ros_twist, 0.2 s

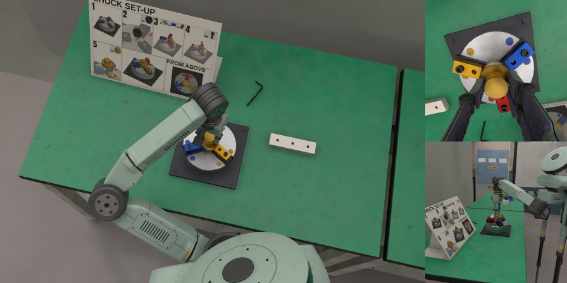R 596 -11 990, 0 0 -100, 59 81 0, 35. Base. Camera 124 72 2256, 34 -7 -94, -16 -99 1

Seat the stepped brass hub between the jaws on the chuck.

twist: {linear: {x: 0.002, y: 0.001, z: -0.015}, angular: {x: 0.00, y: 0.00, z: 0.00}}
gripper: {position: 0.000}
cmd_vel: {linear: {x: 0.000, y: 0.000}, angular: {z: 0.00}}
